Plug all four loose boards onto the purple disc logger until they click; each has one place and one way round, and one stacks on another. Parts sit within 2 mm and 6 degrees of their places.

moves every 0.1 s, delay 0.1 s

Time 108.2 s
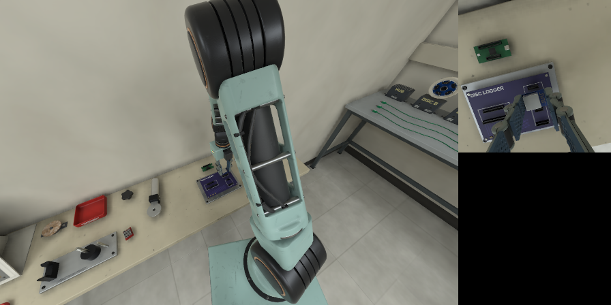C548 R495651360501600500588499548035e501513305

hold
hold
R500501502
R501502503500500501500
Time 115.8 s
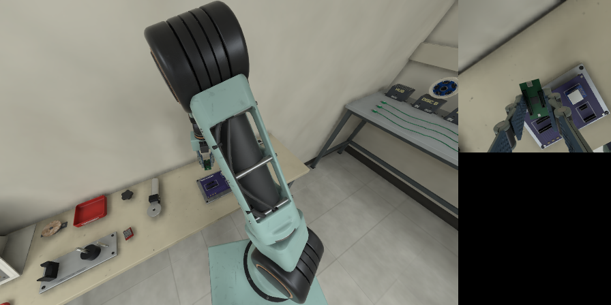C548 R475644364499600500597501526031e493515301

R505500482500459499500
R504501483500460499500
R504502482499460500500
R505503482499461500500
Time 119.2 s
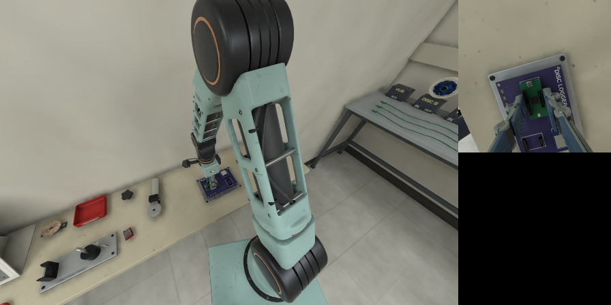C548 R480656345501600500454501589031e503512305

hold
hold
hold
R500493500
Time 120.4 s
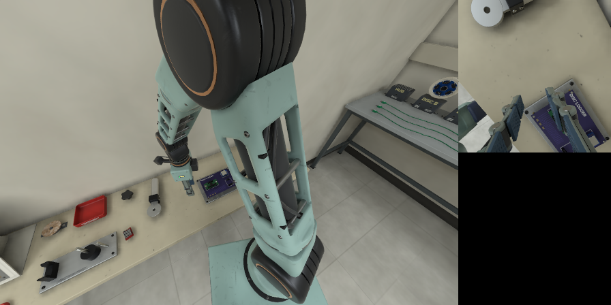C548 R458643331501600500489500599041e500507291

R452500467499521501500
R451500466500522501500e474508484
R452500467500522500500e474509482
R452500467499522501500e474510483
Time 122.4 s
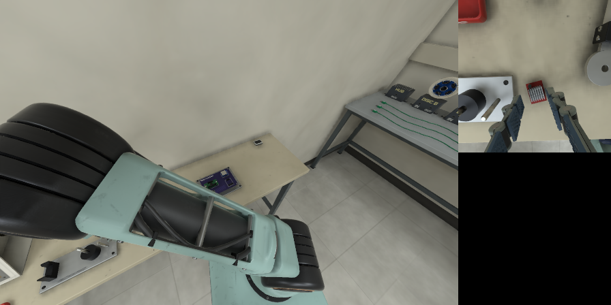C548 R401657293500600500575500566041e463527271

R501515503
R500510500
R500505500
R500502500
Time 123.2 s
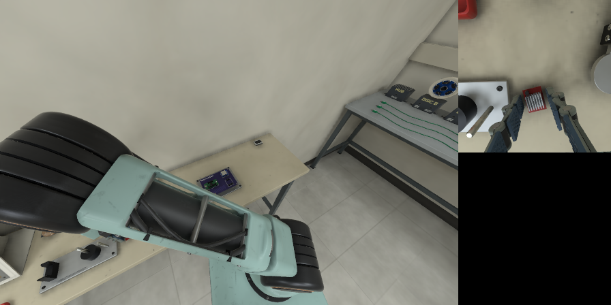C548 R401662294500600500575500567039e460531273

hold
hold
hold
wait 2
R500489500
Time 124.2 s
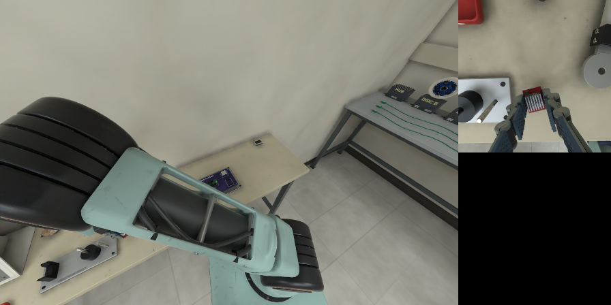C548 R402653294499600500575500566029e465525272

R537481522500503499500e526480503
R544491525500503499500
R545497525500503499500
R545500526500503499500
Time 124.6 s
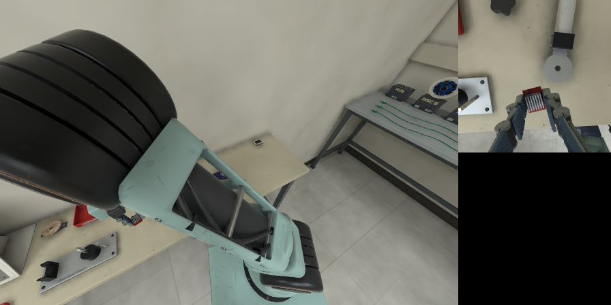C548 R417643303499600500578500563029e477516274

R545501526
R545500526500502500500
R545500525500503499500
R545500526500503499500
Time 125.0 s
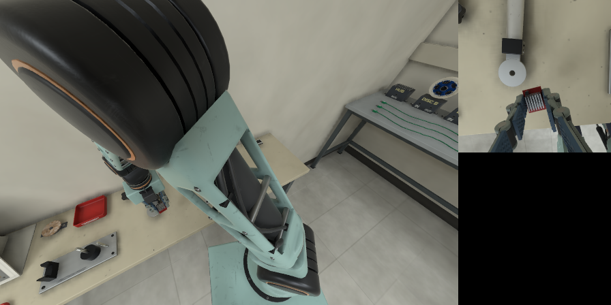C548 R437644314499600500580501560029e487510279

R544500526500503499500
R545500526500503499500
R545501525500503499500
R546500526501503499500
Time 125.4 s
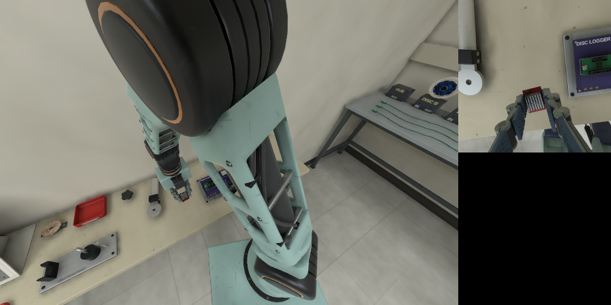C548 R457643325500600499583501556029e496507283

R545500526501503499500
R545500526500503500500
R545501525500503499500e509499509
R545501526500503499500e507501510
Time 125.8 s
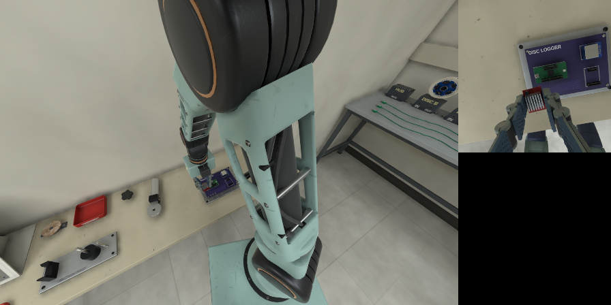C548 R477644337499600499585501552029e503506287

R544503525500503499500e507502514
R539509522
R531515518501502499500
R518518511
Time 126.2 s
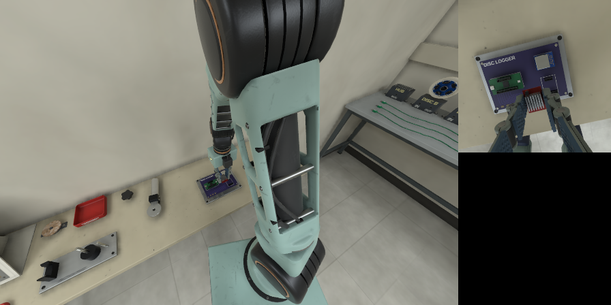C548 R496646347499600499587501549029e506507294

R508517505501501499500
R502510501
hold
hold
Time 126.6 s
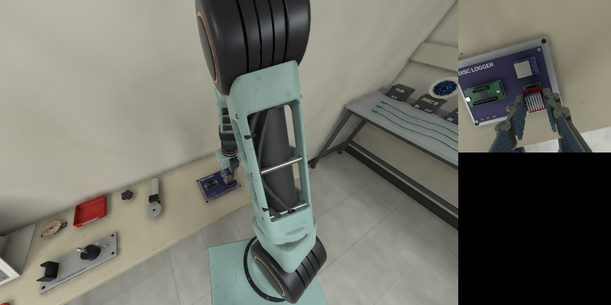C548 R501652350500600499588500548029e505510300

hold
R500503500
R500507499499500501500
R500508499
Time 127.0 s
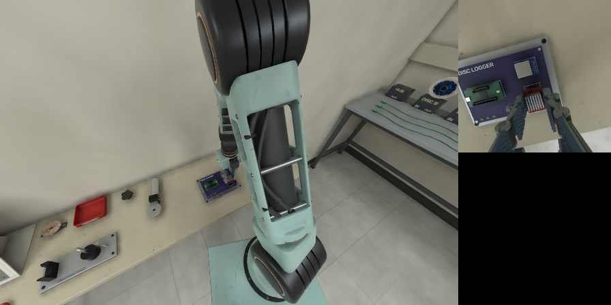C548 R501653350500600500588500548029e505510301

R500506500
R499505500
R499506500
R500508500
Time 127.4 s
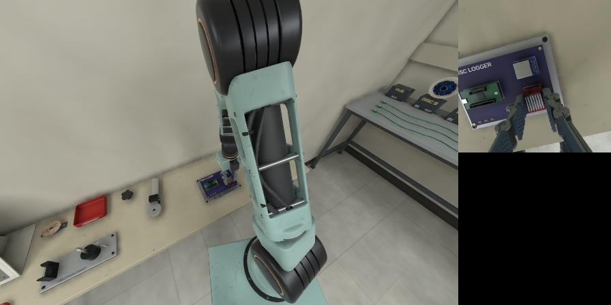C548 R501655350500600499588501548029e504511303

R500509500
R500509500
R500508500
hold
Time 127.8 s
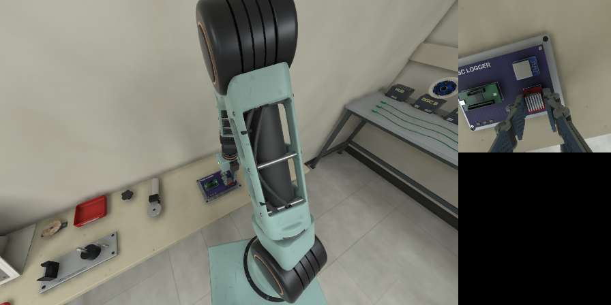C548 R501657350499600499588501548029e504512305

hold
R500504500
R500500500
hold
R500499500
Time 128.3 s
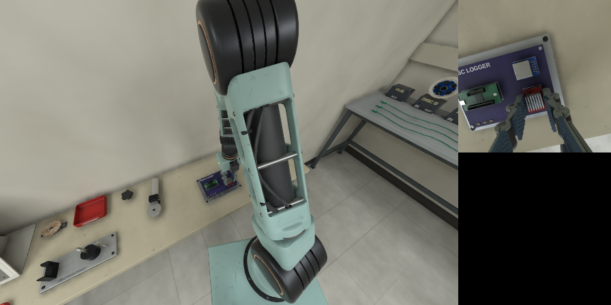C548 R501656350499600499588501548029e504512304

hold
hold
R500500500500500500527
hold
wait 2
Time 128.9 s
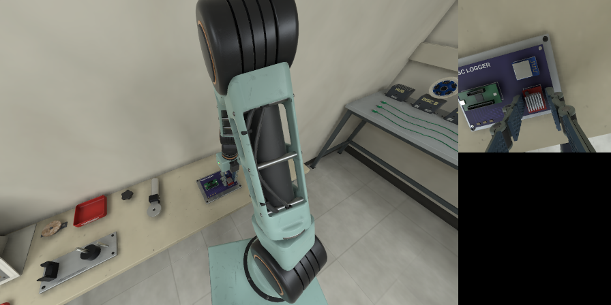C548 R501656350500600499588501548045e504512304

hold
hold
R500494500
R500483500
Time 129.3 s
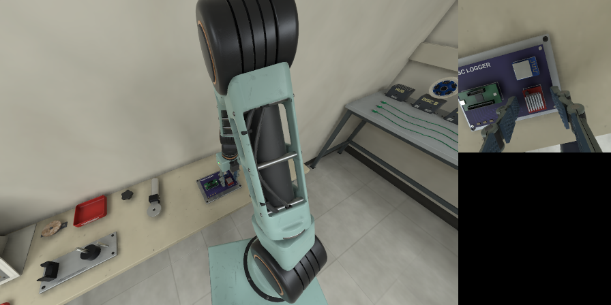C548 R501656349500600499588501548056e504512304

R504475507501500500514
R511472518501501500500
R518478529
R524489538500501500500
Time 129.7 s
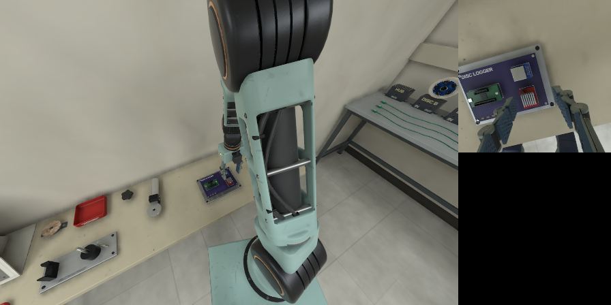C548 R504645355499600500588501547068e508508299

R528497543501501500500
R528500545
R528500544501501500500e502515529
R528500544501502500500e503517528
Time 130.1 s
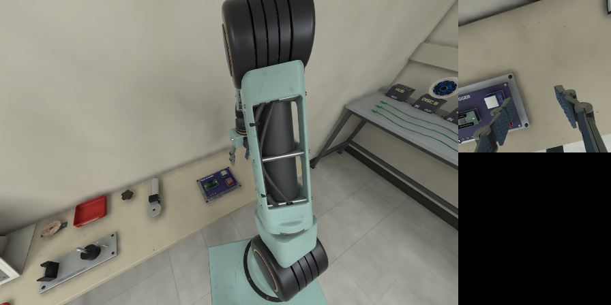C548 R516644374499600500589501546070e510512308

R527500544502502500500e507517527
R528500544e510518528
R528500543502501501500e511520528
R528501543
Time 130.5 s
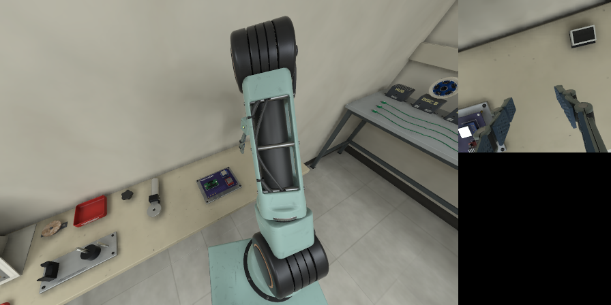C548 R528644393499600501590501544070e513520321

R528501543502501500500
R527502544502501500500
R524507540502501500500
R521514534502501500500
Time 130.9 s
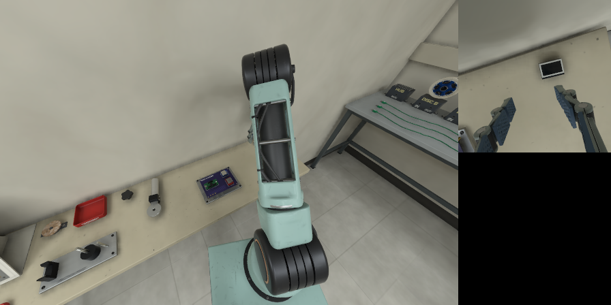C548 R540644412498600503591501542070e519531334

R514518522502501500500
R507518511
R502513504
R500506501
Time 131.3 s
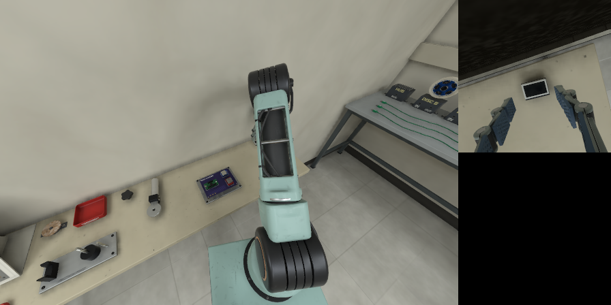C548 R546652420498600504591501542070e524543342

hold
R500500500
hold
R500504500
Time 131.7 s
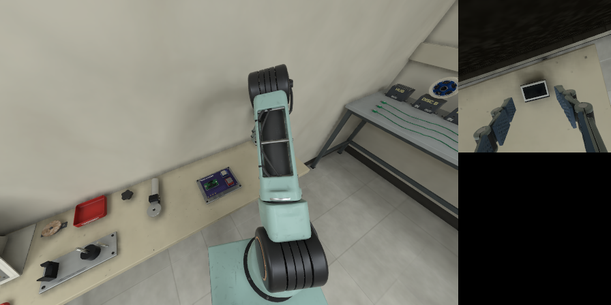C548 R546652420498600504591500542070e524542342

R500512501
R500517501
R500518501
R500515501
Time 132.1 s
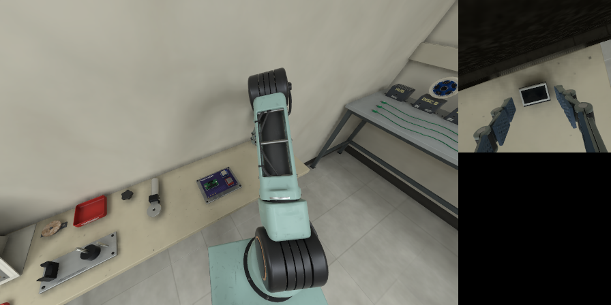C548 R546659421498600504591500541070e525546344

R500511501
R500506501
hold
hold
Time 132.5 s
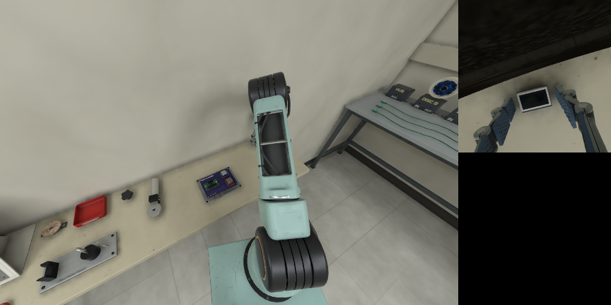C548 R546662421498600504591500541070e525548345

R500499500500501500460
R500500500500501500460
R500500500500500500460
R500500500500500500460
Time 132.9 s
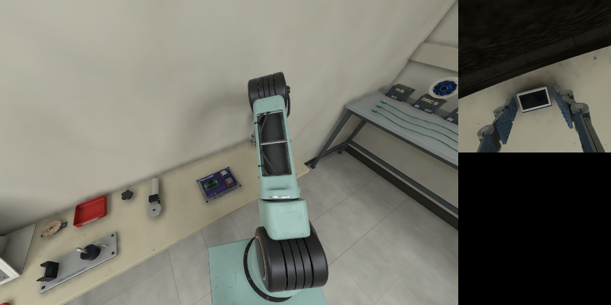C548 R546662421498600505591500541057e525548345

R500500500500500500460
R500500500500500500490
R500500500500500500490
R500500500500500500490
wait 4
R500488499
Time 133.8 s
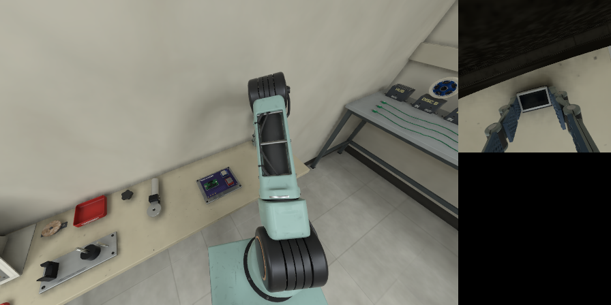C548 R546662421498600504591500541049e525548345

R499475498
R494464493500499500500
R487462485500499500500
R477470474500499500500e482466475
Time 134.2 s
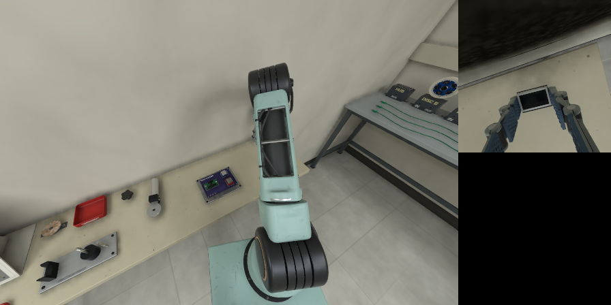C548 R544650419498600505591500541049e524542341

R468482464e478467472
R464493459499499500500e480471471
R464498458
R464500458499499500500
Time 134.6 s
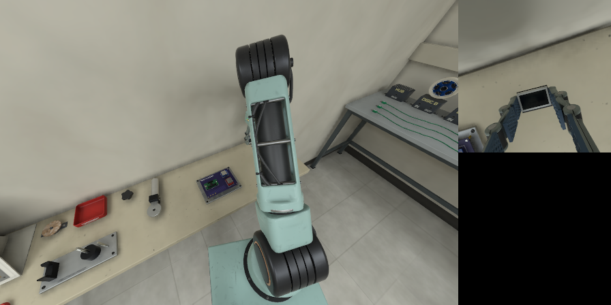C548 R530644403498600506590500543049e516527329

R464500459499499500500
R464500459
R464500459499499500500
R464500458
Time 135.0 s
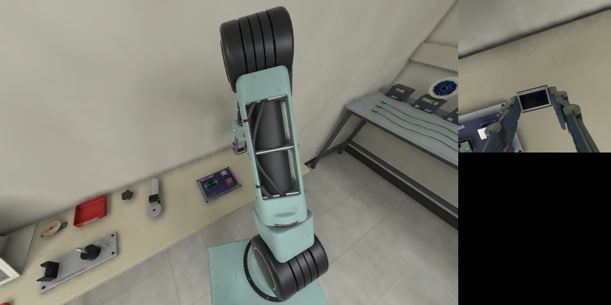C548 R514644385498600506590499544049e510517316

R463500458499499501500
R463500458
R464500458499499500500
R464500458499498500500
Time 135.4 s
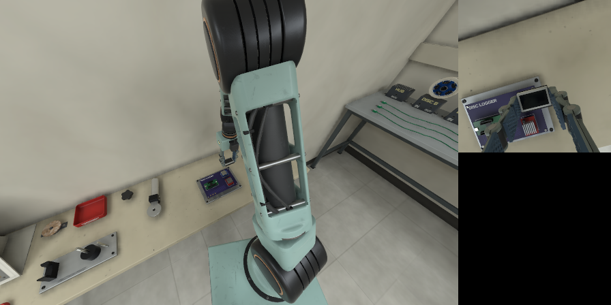C548 R498644366497600506589500545049e506511303

R465501459
R467504463
R472508469
R481512479e489502495
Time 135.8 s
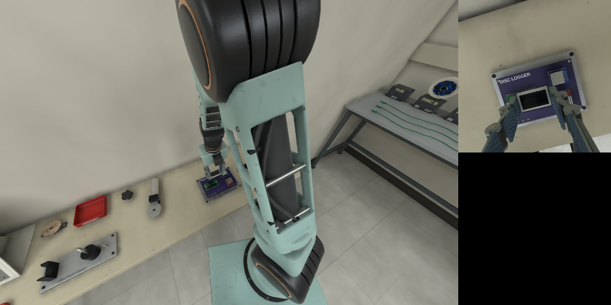C548 R482646348498600505589499546049e502507292

R491513489499499501500e490504502
R497509496
R500503499
R500500500
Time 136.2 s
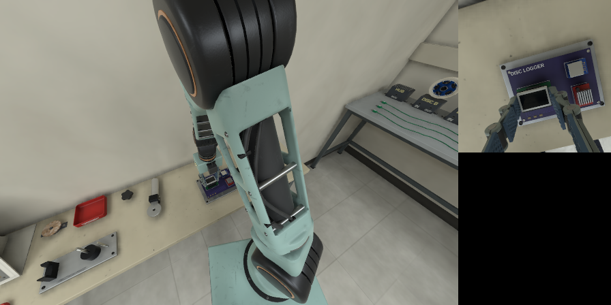C548 R480649345497600505588500547049e499509292

hold
hold
R500504500
R500507501501500499500
R500507501
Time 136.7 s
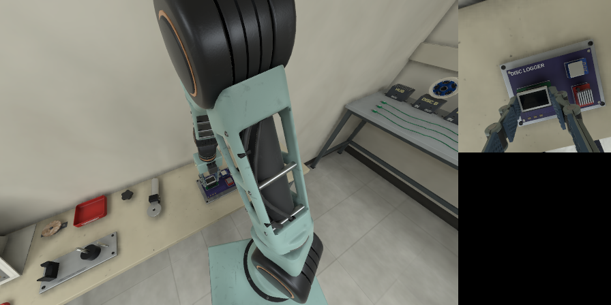C548 R479650345497600505588501547049e499509293

R500506500
R501505500
R501506500
R500508500
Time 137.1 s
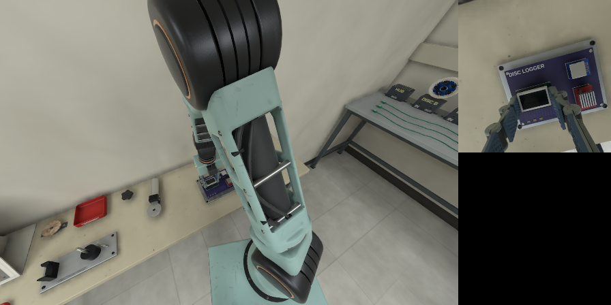C548 R479652345498600505588499547049e497510294

R500509500
R500509500
R500508500
hold
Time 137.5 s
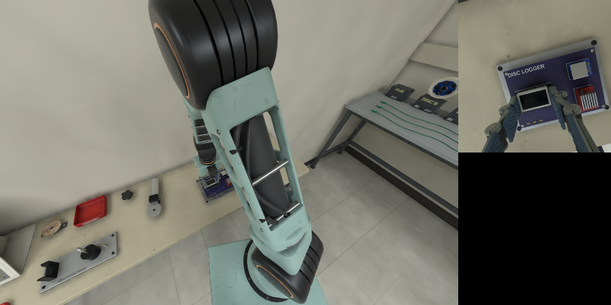C548 R479654345497600506588500547049e496511296

hold
R500504500
R500500500
hold
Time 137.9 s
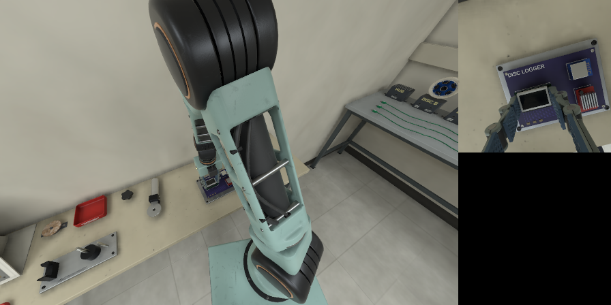C548 R480654345498600505588500547049e497510295

R500499500
hold
hold
R500500500500500500527
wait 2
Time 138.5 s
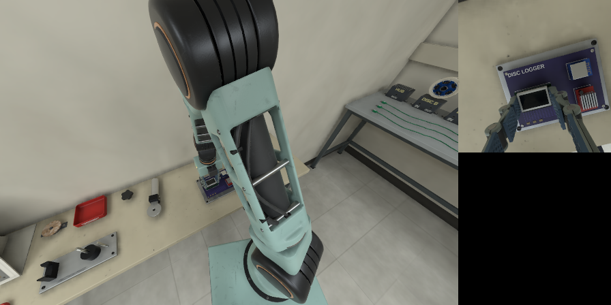C548 R480654345498600505588500547049e497510295

hold
hold
hold
R500493500
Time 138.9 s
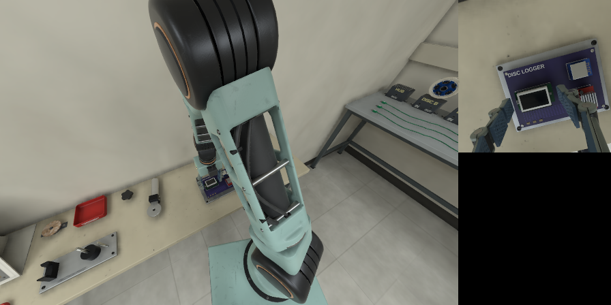C548 R480654345498600505588500547076e497510295

R500482500
R501470499500500500534
R505459498
R511457496
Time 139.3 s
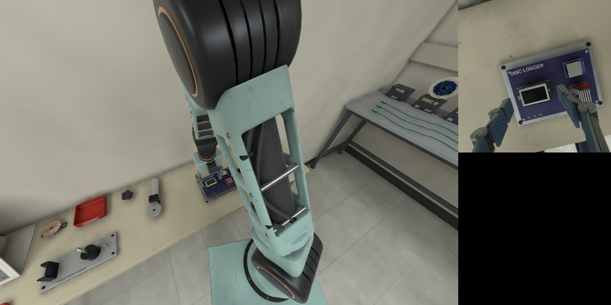C548 R480646345498600505588499547076e501507290

R518461494
R519470494499500500500
R516479495
R511488497
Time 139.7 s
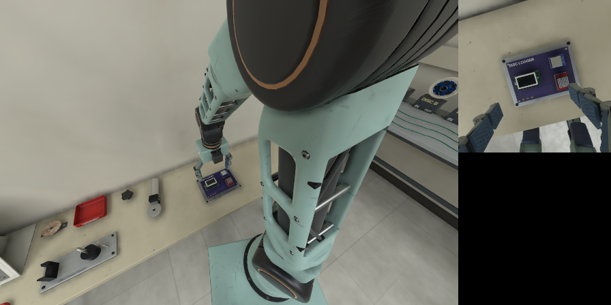C548 R486629343497600506588500547110e515501279

hold
hold
hold
hold
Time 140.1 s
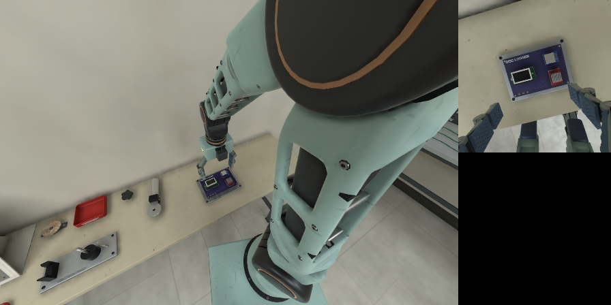C548 R489626342497600505588500547110e519500277

hold
hold
hold
hold
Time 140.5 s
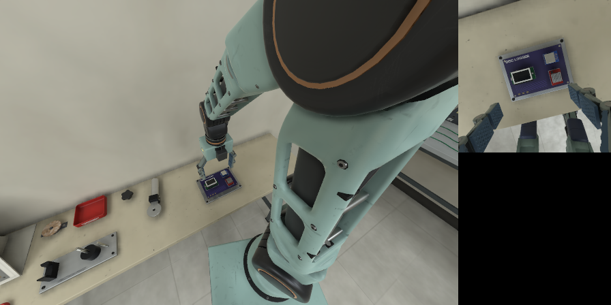C548 R489626342498600505588500547110e519500277

hold
hold
hold
hold
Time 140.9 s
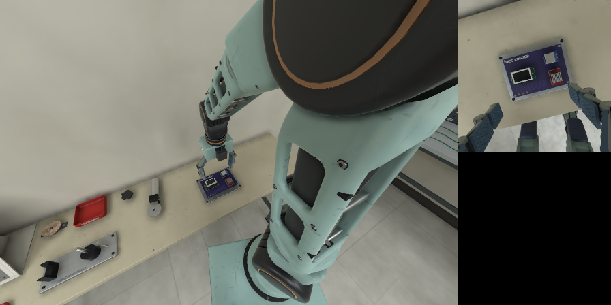C548 R489626342498600505588500547110e519500277

done
